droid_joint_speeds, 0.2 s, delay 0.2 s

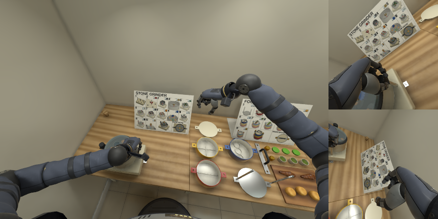R joints 47 51 -42 109 70 -71 -2, 530 -200 377, 0 0 -100, 70 71 0, 27, tips 14 18 124, 15 75 126, 6 44 74, -10 40 66, -22 39 60. L joints 29 49 -75 121 5 -67 72, 404 146 173, 0 0 -100, -99 14 0, 3, tips 12 -33 125, 24 -58 124, 7 -45 70, -10 -42 62, -22 -40 56. Torso joints 921. Base. Head 0 49. Camera 127 -1 830, 66 0 -75, 0 -100 0

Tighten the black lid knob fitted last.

[-0.01, 0.01, 0.01, 0.01, 0.01, 0.01, 0.00, 0.72, 0.000, 0.000, 0.000, 0.000, 0.000, 0.000, 0.000, 0.000, 0.000, 0.000, 0.000, 0.000, 0.000, 0.000, 0.000, 0.00, 0.00, 0.00, 0.01, -0.01, -0.01, 0.00, 0.97, -0.056, 0.072, 0.015, 0.045, -0.065, 0.022, 0.000, 0.000, 0.000, 0.000, 0.000, 0.000, 0.000, 0.000, 0.000, 0.000, 0.000, 0.000, 0.00, 0.00, 0.00]
